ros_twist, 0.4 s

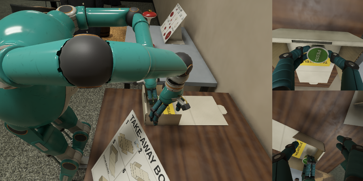R 544 -174 145, -1 9 -100, -83 -55 -4, 104, tips 0 -61 146, 12 60 147, -12 60 147. L 508 8 64, 20 2 -98, -7 100 0, 43, tips 0 32 145, 12 -27 147, -12 -29 146. Base. Camera 418 -649 637, 1 78 -63, 100 3 5

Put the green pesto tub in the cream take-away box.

right_twist: {linear: {x: 0.000, y: 0.000, z: 0.000}, angular: {x: 0.00, y: 0.00, z: 0.00}}
right_gripper: {position: 0.104}
right_thumb: {thumb_x: 0.000, thumb_y: 0.000, thumb_z: 0.000}
right_index: {index_x: 0.000, index_y: 0.000, index_z: 0.000}
right_middle: {middle_x: 0.000, middle_y: 0.000, middle_z: 0.000}
left_twist: {linear: {x: -0.006, y: -0.001, z: -0.086}, angular: {x: 0.00, y: 0.00, z: 0.00}}
left_gripper: {position: 0.028}
left_thumb: {thumb_x: 0.000, thumb_y: 0.006, thumb_z: 0.003}
left_index: {index_x: 0.000, index_y: -0.005, index_z: 0.002}
left_middle: {middle_x: 0.000, middle_y: -0.006, middle_z: 0.001}
cmd_vel: {linear: {x: 0.000, y: 0.000}, angular: {z: 0.000}}
